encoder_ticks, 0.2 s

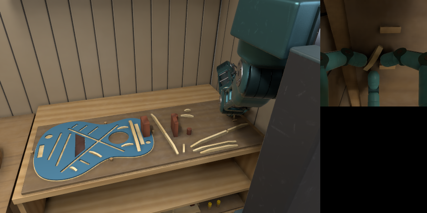R joints 23 44 58 -41 -104 -92, 526 -269 18, 0 0 -100, 51 86 0, 24, tips 0 -20 137, 18 10 137, -18 10 136. Torso joints 666. Base. Camera -330 361 665, 82 -24 -52, -28 -96 0
2313,2545,2713,1582,866,996,24,0,-20,137,18,10,137,-18,10,136,666,0,0,2048

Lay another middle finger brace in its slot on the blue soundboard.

2314,2544,2710,1582,870,1000,25,0,-20,137,17,10,137,-18,10,137,666,0,0,2048
